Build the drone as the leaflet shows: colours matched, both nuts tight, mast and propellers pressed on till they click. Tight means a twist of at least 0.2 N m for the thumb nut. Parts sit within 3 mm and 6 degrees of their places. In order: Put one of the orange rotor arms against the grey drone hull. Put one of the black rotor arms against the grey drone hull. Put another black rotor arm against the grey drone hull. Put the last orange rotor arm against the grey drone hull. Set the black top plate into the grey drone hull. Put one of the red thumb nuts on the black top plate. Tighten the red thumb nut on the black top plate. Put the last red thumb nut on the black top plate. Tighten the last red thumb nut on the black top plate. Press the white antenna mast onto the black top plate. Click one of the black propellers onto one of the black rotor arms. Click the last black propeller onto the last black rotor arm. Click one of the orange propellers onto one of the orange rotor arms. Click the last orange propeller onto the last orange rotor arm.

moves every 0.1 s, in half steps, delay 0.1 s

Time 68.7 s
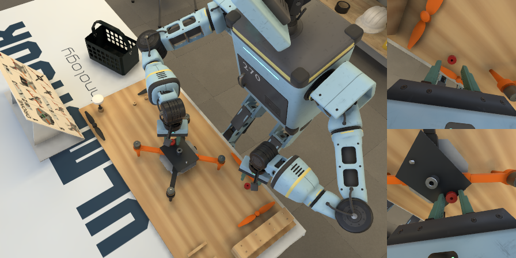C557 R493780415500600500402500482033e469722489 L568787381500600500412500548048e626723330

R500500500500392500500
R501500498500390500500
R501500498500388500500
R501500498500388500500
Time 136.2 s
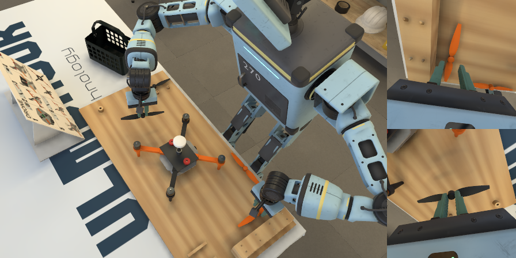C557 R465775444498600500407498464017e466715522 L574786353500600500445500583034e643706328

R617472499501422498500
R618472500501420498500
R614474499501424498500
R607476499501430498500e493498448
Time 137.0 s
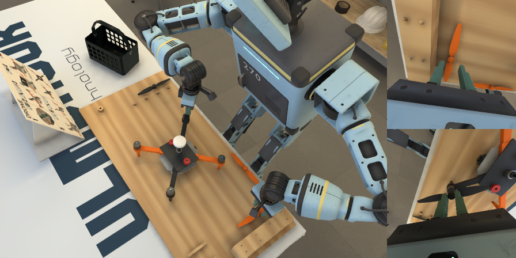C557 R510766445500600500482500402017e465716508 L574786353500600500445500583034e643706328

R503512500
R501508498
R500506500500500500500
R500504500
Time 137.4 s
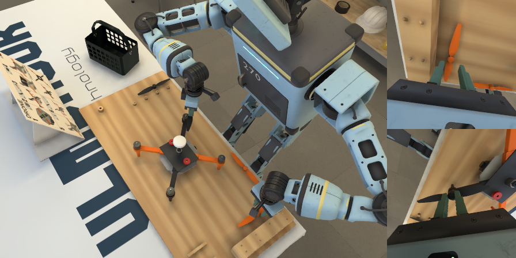C557 R511768445500600499486499401017e466718508 L574786353500600500445500583034e643706328

hold
hold
R498500499
R494500501
R492500501
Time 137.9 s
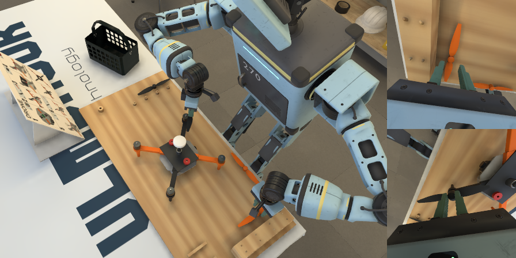C557 R511769445500600499486499401017e466718508 L574786353500600500445500583034e643706328

R492500501
R490500502502500501500
R490500502
R492502501
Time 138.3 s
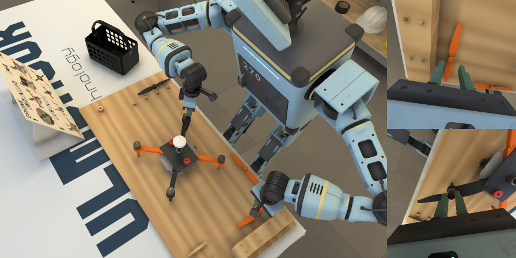C557 R509769445500600500486500401017e466718509 L574786353500600500445500583034e643706328

R492502501
R490500502
R490500502
R492502501
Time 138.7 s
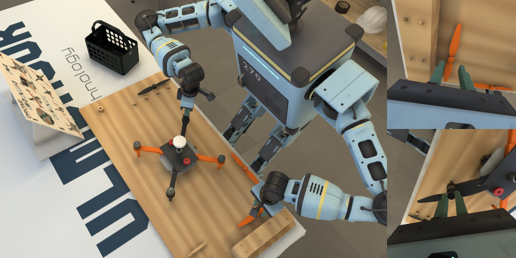C557 R507769446500600500486500401017e466717511 L574786353500600500445500583034e643706328

R496506499
R498508499
R500510500
R500510500
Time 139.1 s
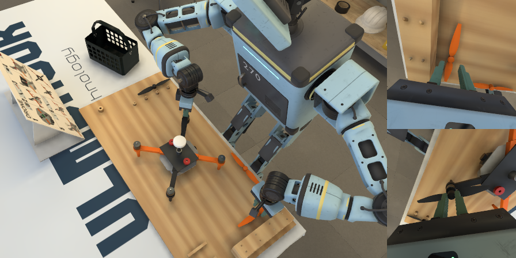C557 R506770445500600500486500401017e466717512 L574786353500600500445500583034e643706328

R500510500
R500512500
R500512500
R500510500
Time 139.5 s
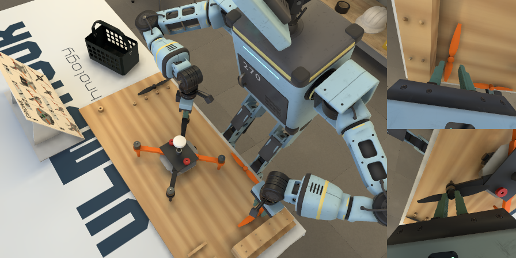C557 R506772446500600500486500401017e466718512 L574786353500600500445500583034e643706328

R500516500
R500520500
R498500499
R498498499
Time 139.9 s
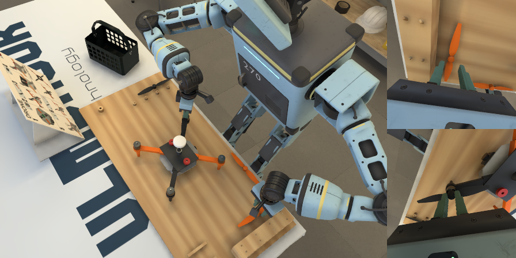C557 R506773446499600500486500401017e466719512 L574786353500600500445500583034e643706328

hold
hold
hold
hold
R500498500500500500525
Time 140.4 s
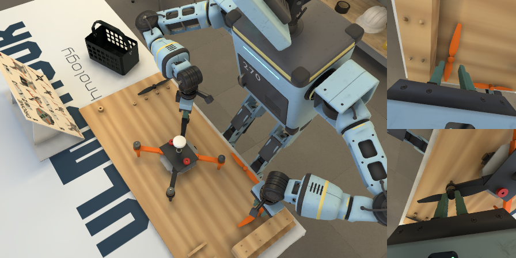C557 R506773446500600500486500401017e466719512 L574786353500600500445500583034e643706328

hold
hold
hold
hold
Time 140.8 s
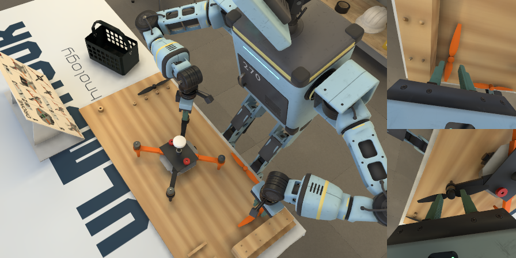C557 R506772446500600500486500401042e466718512 L574786353500600500445500583034e643706328

hold
R500482500
R499466504500504500487
R488464521500524500500
R473474540500548500500
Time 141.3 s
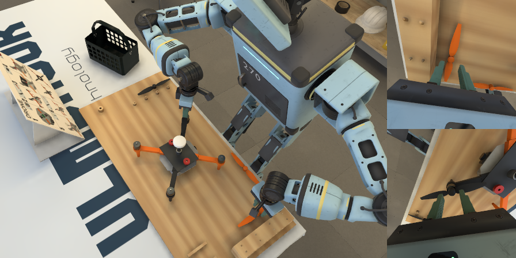C557 R506768446500600500483500401030e465717512 L574786353500600500445500583034e643706328

R462496557500568500500
R455516569501580498500
R451524574500586500500
R449526572500588500500
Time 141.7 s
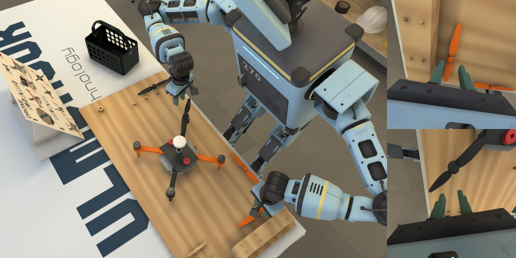C557 R497768460500600501434500425029e467714528 L574786353500600500445500583034e643706328

R449524572500588500500
R449524572500588500500
R449524572500586500500
R451524574500588500500
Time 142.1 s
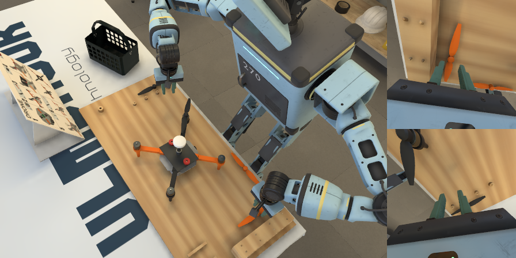C557 R485773476500600500401500483029e475710550 L574786353500600500445500583034e643706328

R452524572500588500500
R451524571500586500500
R449524569499584502500
R454524566499580502500
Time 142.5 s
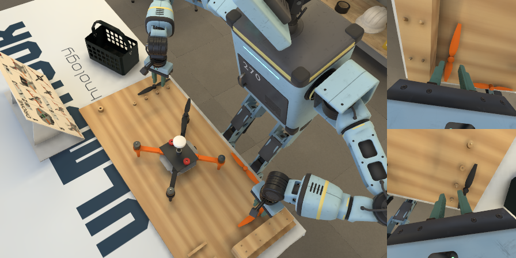C557 R474779492500600500412500548029e483702563 L574786353500600500445500583034e643706328

R468530549500560500500
R479534529500536500500
R490530512500516500500
R496522505500506500500
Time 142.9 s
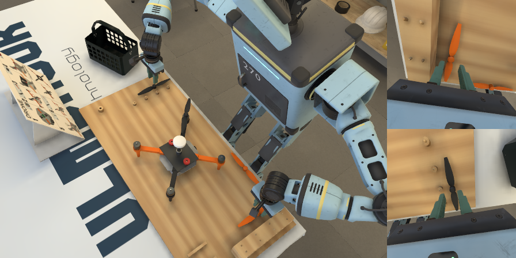C557 R467786501500600500437500578029e488698568 L574786353500600500445500583034e643706328

R500514500
R501506498
R500502500
R500502500
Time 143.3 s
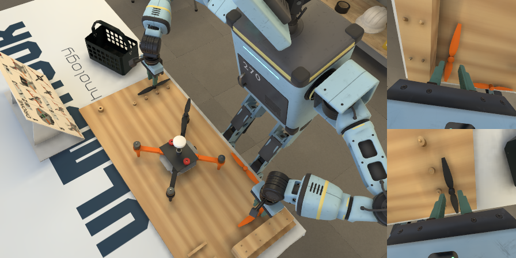C557 R467788501500600500438500579029e487699568 L574786353500600500445500583034e643706328

hold
hold
R505520504
R509540505
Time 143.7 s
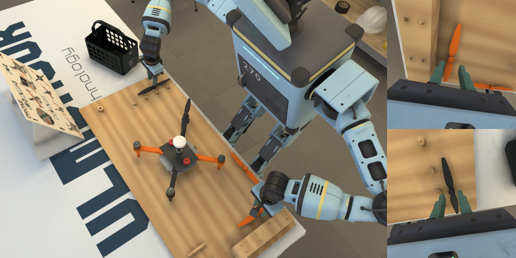C557 R467789501500600500438500579029e487699568 L574786353500600500445500583034e643706328

R506548505501500498500
R502544501
R500526500
R500508500
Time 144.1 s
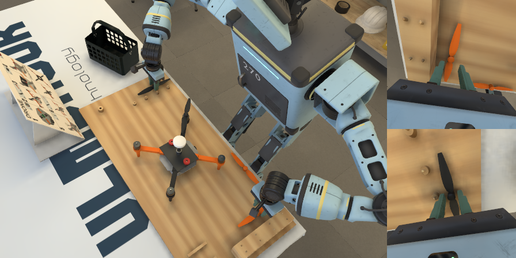C557 R469799502501600501438500579029e486703566 L574786353500600500445500583034e643706328

hold
R500500500500500500471
hold
hold
hold
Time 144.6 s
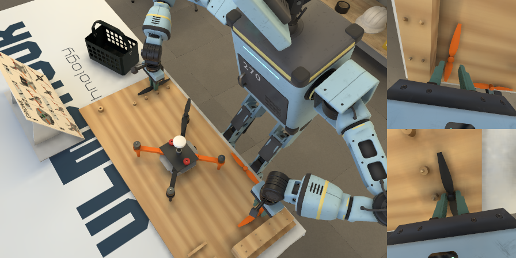C557 R469799502501600501438500579019e486703566 L574786353500600500445500583034e643706328

hold
hold
R500482500
R501460498500498500500
R503432493
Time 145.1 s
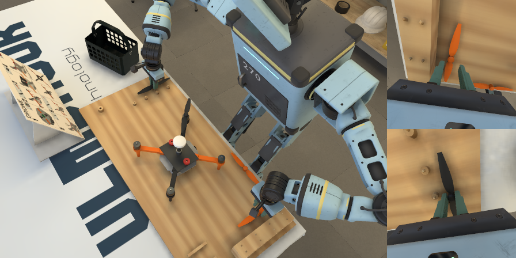C557 R469796502501600501438500579018e486703566 L574786353500600500445500583034e643706328

R504412485500496500500
R506396477500494500500
R506388467500492500500
R507390457501490498500
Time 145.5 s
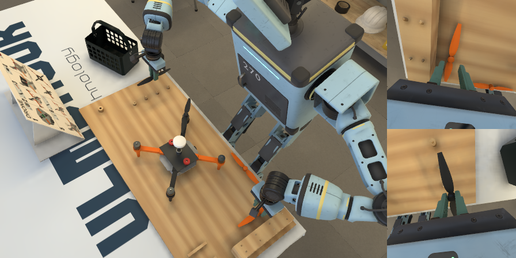C557 R469775498500600500435500576018e488696569 L574786353500600500445500583034e643706328

R510400443501488498500e470506471
R512416422500484500500e450520444
R513436405500482500500e434532419
R515462392501482498500e429542397
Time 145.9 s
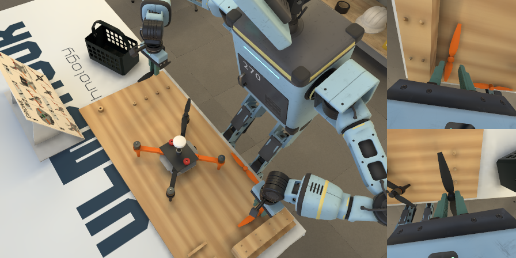C557 R472755483500600500428500569018e482697562 L574786353500600500445500583034e643706328

R516482382500484500500e433540379
R517492377500484500500
R515500379500482500500
R515500379497482500500
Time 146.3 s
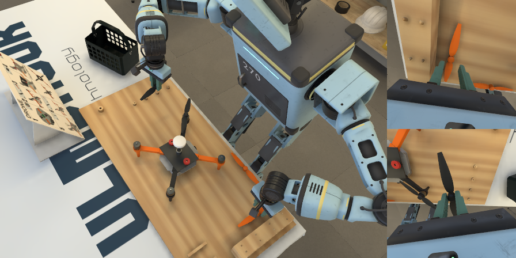C557 R475751457500600501419500559018e468706537 L574786353500600500445500583034e643706328

R516500382497482500500
R517500380500482500500
R515500379500482500500
R515500379497482500500e507494383
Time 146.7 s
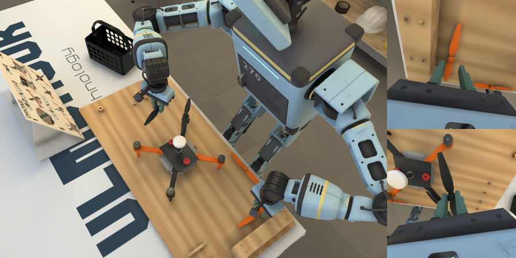C557 R479751431501600501412500547018e463710508 L574786353500600500445500583034e643706328

R517500380497482500500
R517498380497484500500
R515500379499484502500
R515504379499482502500
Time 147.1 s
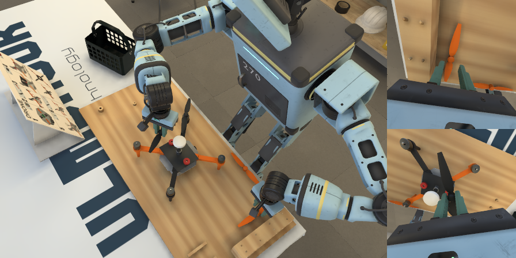C557 R483751404500600501406500535018e467709482 L574786353500600500445500583034e643706328

R515508379498482499500
R516520384497482500500
R515532392497484500500
R512544409497486500500
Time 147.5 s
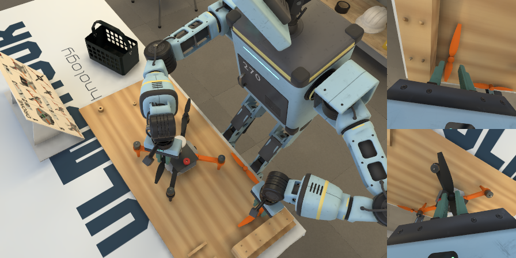C557 R488754378500600501402500522018e480706457 L574786353500600500445500583034e643706328

R508554427497488500500
R504556444497492500500
R500550462499496502500
R498542478499498502500
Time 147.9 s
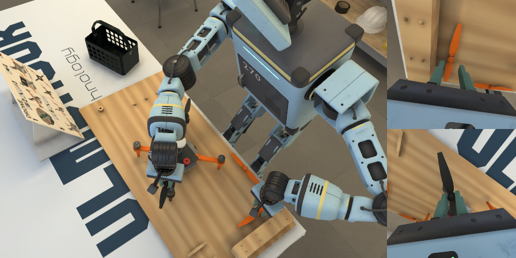C557 R490765363501600501401501514018e497706441 L574786353500600500445500583034e643706328

R496530492
R497520497
R497512500
R500506500
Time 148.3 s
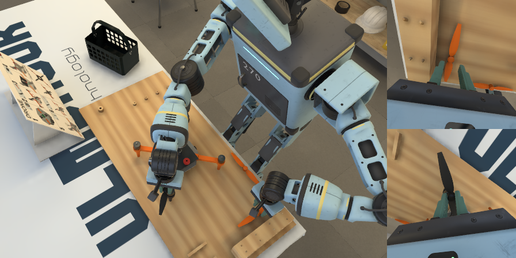C557 R490770361500600501401500514018e504707437 L574786353500600500445500583034e643706328

hold
R498502499
hold
R500500500
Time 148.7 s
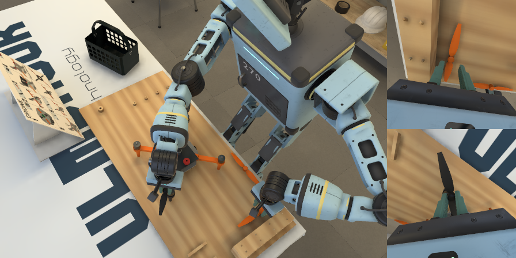C557 R489771361500600501401500514018e504708437 L574786353500600500445500583034e643706328

hold
hold
R502500501
R505500504
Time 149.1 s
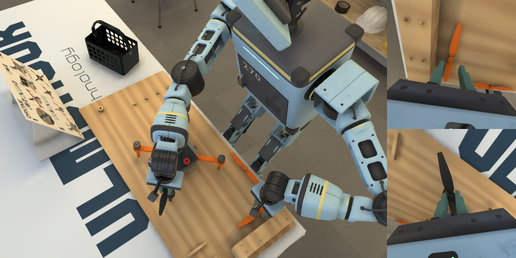C557 R489771361500600500401500514018e504708437 L574786353500600500445500583034e643706328

R506500505
R508500506
R508498506
R508498506
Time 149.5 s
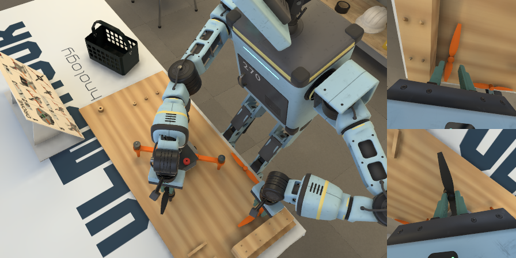C557 R491771363500600500401500514018e502709438 L574786353500600500445500583034e643706328

R506500505
R506502505501500498500
R509500505e496494502
R509498505e493494505
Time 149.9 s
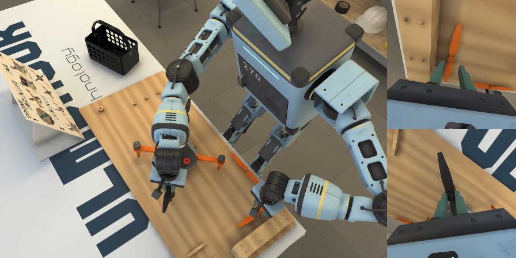C557 R493771364501600501401500514018e500710440 L574786353500600500445500583034e643706328

R505500504e495500503
R503508503e499506502
R502510501
R500510500
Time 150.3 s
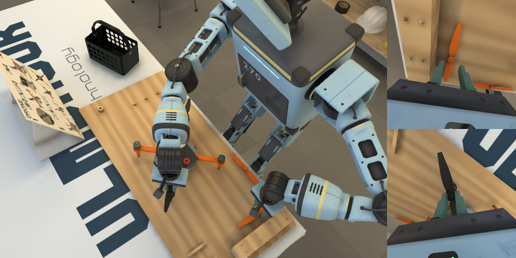C557 R494772364501600501401500514018e499710441 L574786353500600500445500583034e643706328

R500510500
R500510500
R500512500502500501500
R500512500
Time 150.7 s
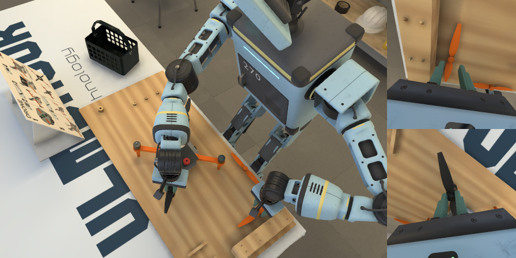C557 R494774364501600501401500514018e499711441 L574786353500600500445500583034e643706328

R500510500
R499514502
R499518502
R499522502
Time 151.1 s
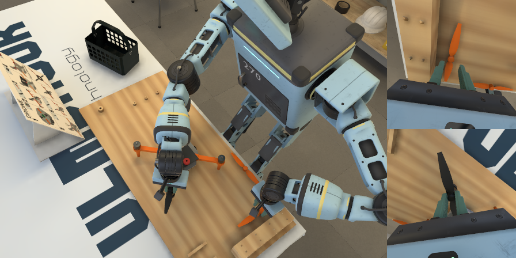C557 R494774364500600501401500514018e501711440 L574786353500600500445500583034e643706328

R499528502
R498500499
R499498502
hold
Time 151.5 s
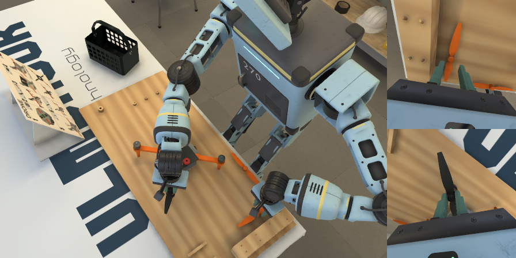C557 R494775364500600501401500514018e501711440 L574786353501600501445500583034e643706328

hold
hold
hold
R502498501500500500524 L501522498
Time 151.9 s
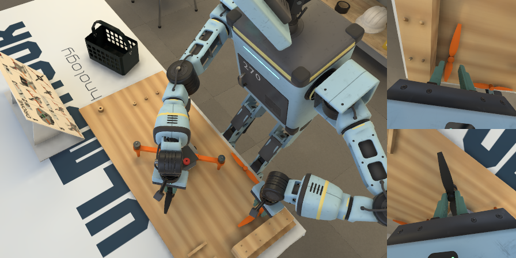C557 R494775364500600501401500514018e500711440 L574786353500600500445500583034e643706328

L501544496499500502500
R500498500 L500552497
L500548500499500502500
L500530500
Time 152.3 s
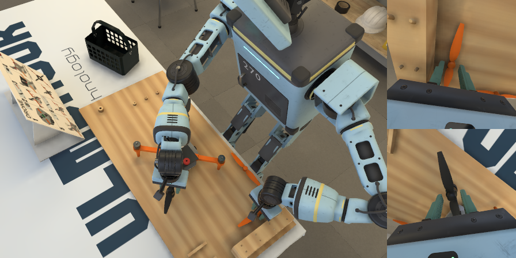C557 R494775364500600501401500514042e500711440 L574795352500600500445500583034e642709328

hold
hold
L503500500500500500466
hold
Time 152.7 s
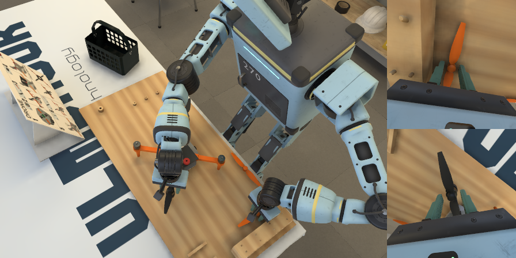C557 R494775364500600501401500514042e500711440 L574797353499600499445500583032e641711328

L500500500
hold
hold
hold
R500482500 L500482500
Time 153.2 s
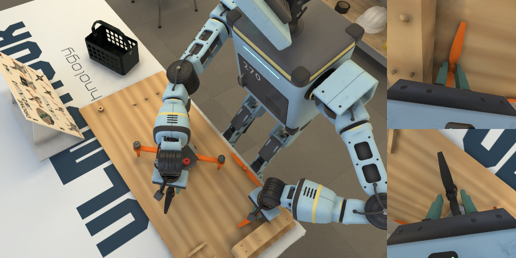C557 R494775364500600501401500514042e500711440 L574797353499600499445500583018e641711328

R499462504 L496462502500502500500
R489450527 L479440504500512500500
R478452556 L460424509500524500500
R466464583 L440416514501534498500e450482485
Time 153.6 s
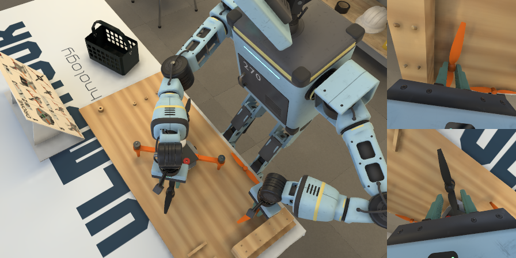C557 R492766368500600501401500514042e495709443 L571787353499600499450500587018e642708328

R460476601e414506597 L428416516501542498500e431482483
R456482611500500500500e421504608 L421414516501544498500e423482487
R457482614 L421412516500544500500
R458482615 L425414517500544500500
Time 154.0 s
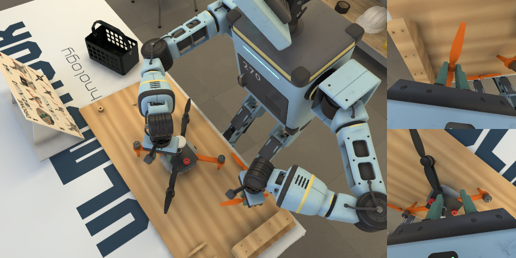C557 R483760390499600500401499514042e477710464 L555768356500600500480500598018e628704325

R458486615501500498500 L429420515500542500500
R457484614 L443436510500534500500
R457484614e472488614 L461456507500522500500
R458482613e478484613 L478474505500514500500
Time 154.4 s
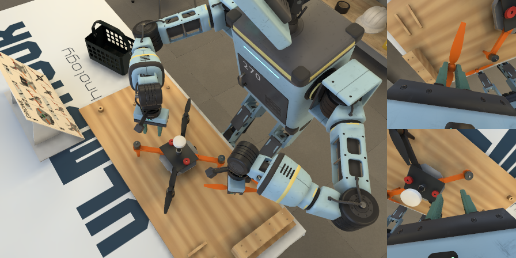C557 R474757415500600500401500514042e466711488 L542752359500600500509500600018e612699324

R460482607500500500500e489486606 L487484503500508500500
R469488586e498490586 L492492501500504500500
R478490559 L493492499500502500500
R487498538
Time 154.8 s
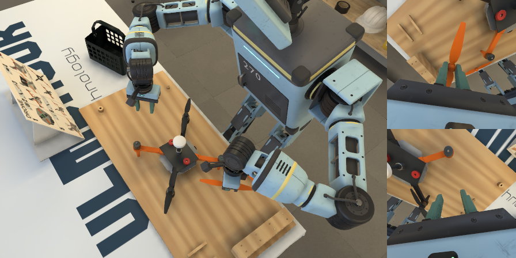C557 R466753435500600499401500514042e463708511 L539748360500600500514500599018e608698324

R491498521 L500500500500502500500
R496496512
R497498507
hold
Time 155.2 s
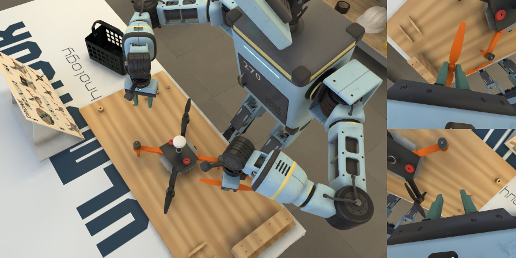C557 R464753440500600500401500514042e464707517 L538748360500600500515500599018e608697324

R499500502
hold
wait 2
B499497500
B498491500
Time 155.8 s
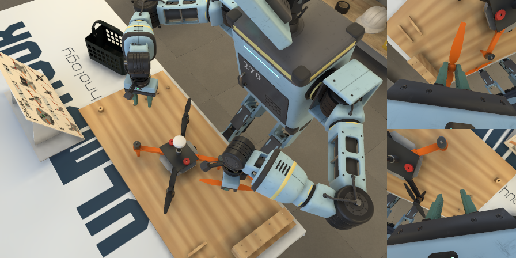C557 R464753440500600500401500514042e464707517 L538748360500600500515500599018e608697324

L499500502 B496485500
B494479500
B492474500
B491470500
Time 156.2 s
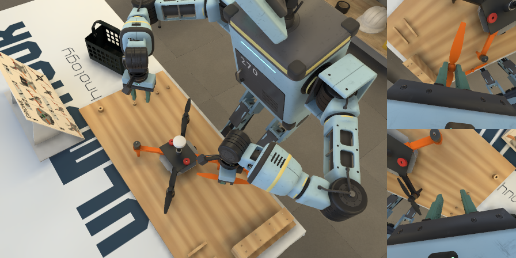C557 R461753447500600500401500514042e461707523 L536748367500600500515500599018e605698330

B491468500
B491466500
B490466500
B491468500
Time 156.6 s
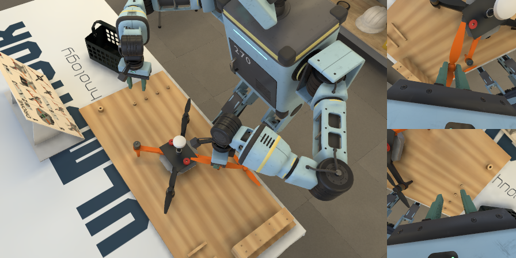C557 R456753462500600500401500514042e456707537 L530748381500600500515500599018e600698344

B492471500
B493475500
B494480501
B496486501
